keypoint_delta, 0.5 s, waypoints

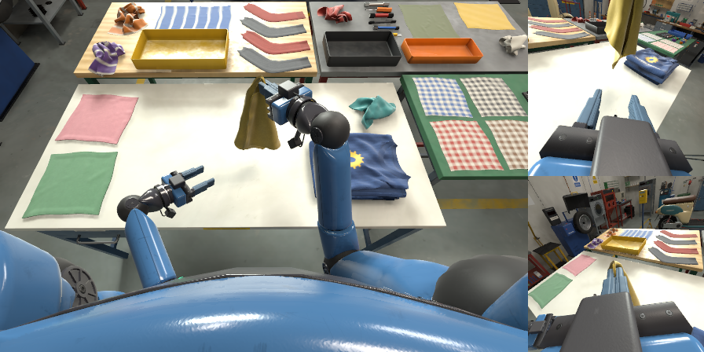R 4 423 476, -56 23 79, 82 0 57, 3. L -189 677 362, 72 31 61, 65 1 -76, 50. Base. Head 0 62. Camera 1666, 0 88 47, 100 0 0

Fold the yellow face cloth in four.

R500500500504500503496500497 B500500500
